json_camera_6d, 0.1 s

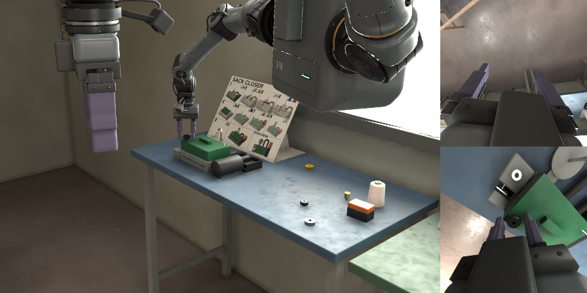R -131 -44 1982, -1 94 33, 100 1 -2, 40. L -153 -23 650, -1 94 33, -31 -32 90, 94. Base. Camera 1550, 1 -94 -33
{"right": {"position": [-0.131, -0.044, 1.982], "rotation": [0.023, -0.334, 0.942, 1.000, 0.013, -0.020], "gripper": 0.040}, "left": {"position": [-0.153, -0.023, 0.650], "rotation": [-0.952, 0.098, -0.291, -0.307, -0.319, 0.897], "gripper": 0.094}, "base": [0.000, 0.000, 0.000]}

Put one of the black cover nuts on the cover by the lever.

{"right": {"position": [-0.131, -0.044, 1.982], "rotation": [-0.194, -0.329, 0.924, 0.981, -0.059, 0.184], "gripper": 0.036}, "left": {"position": [-0.153, -0.023, 0.650], "rotation": [-0.952, 0.098, -0.291, -0.307, -0.319, 0.896], "gripper": 0.094}, "base": [0.000, 0.000, 0.000]}
